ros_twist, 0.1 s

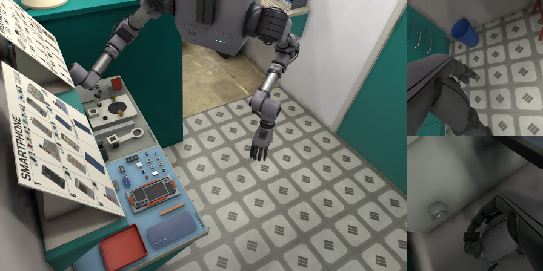R 367 -704 951, 6 -97 -22, 72 20 -67, 6, tips 15 32 124, 22 61 125, 5 45 62, -12 43 56, -28 40 51. L 82 305 826, -33 10 -94, -94 8 34, 96, tips 15 12 123, 26 -105 124, 5 -106 125, -16 -106 122, -40 -102 103. Base. Camera 1025 418 1857, -63 -27 -73, -44 90 5

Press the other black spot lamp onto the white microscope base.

right_twist: {linear: {x: -0.060, y: -0.006, z: 0.014}, angular: {x: -0.34, y: 0.65, z: 0.06}}
right_gripper: {position: 0.000}
right_thumb: {thumb_x: 0.000, thumb_y: 0.000, thumb_z: 0.000}
right_index: {index_x: 0.000, index_y: 0.000, index_z: 0.000}
right_middle: {middle_x: 0.000, middle_y: 0.000, middle_z: 0.000}
right_ring: {ring_x: 0.000, ring_y: 0.000, ring_z: 0.000}
right_little: {little_x: 0.000, little_y: 0.000, little_z: 0.000}
left_twist: {linear: {x: 0.000, y: 0.000, z: 0.000}, angular: {x: 0.00, y: 0.00, z: 0.00}}
left_gripper: {position: 0.096}
left_thumb: {thumb_x: 0.000, thumb_y: 0.000, thumb_z: 0.000}
left_index: {index_x: 0.000, index_y: 0.000, index_z: 0.000}
left_middle: {middle_x: 0.000, middle_y: 0.000, middle_z: 0.000}
left_ring: {ring_x: 0.000, ring_y: 0.000, ring_z: 0.000}
left_little: {little_x: 0.000, little_y: 0.000, little_z: 0.000}
cmd_vel: {linear: {x: 0.000, y: 0.000}, angular: {z: 0.00}}
